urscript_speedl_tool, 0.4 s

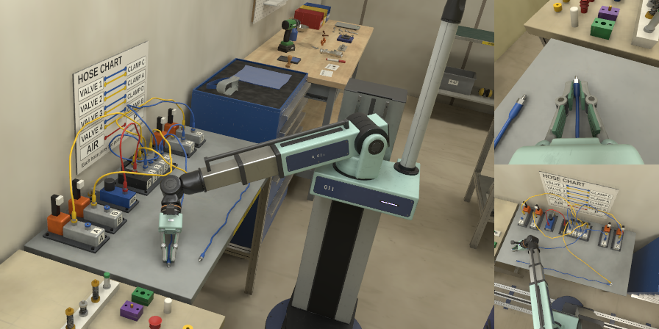R -118 1002 1256, 9 58 -81, -99 0 -11, 11. Base. Camera 1020, 6 46 88, 99 -12 0

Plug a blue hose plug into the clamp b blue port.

speedl(in_tool([0.087, 0.007, -0.117, 0.21, -0.36, -0.17]), a=5)
rq_move(255)
set_base([0.000, 0.000, 0.000])
